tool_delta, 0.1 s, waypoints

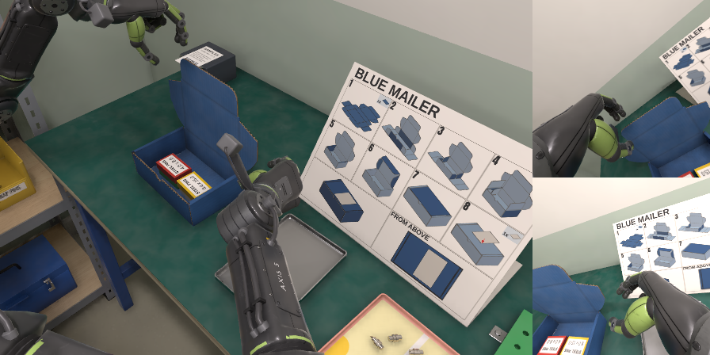R -14 552 591, -38 59 71, 87 -3 49, 44, tips 15 18 124, 24 77 125, 6 77 126, -10 40 66, -21 39 60. L -185 400 773, 26 94 22, -71 34 -61, 46, tips 15 -16 124, 24 -77 125, 6 -77 125, -10 -40 66, -21 -39 59. Base. Camera 1506, 0 69 73, 100 0 0

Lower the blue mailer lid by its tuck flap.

R507536507498521505499t500500500i500499500m500499500r500500501l500500500 L528460521499499498499t501499501i500500499r500500500l500499500 B500500500
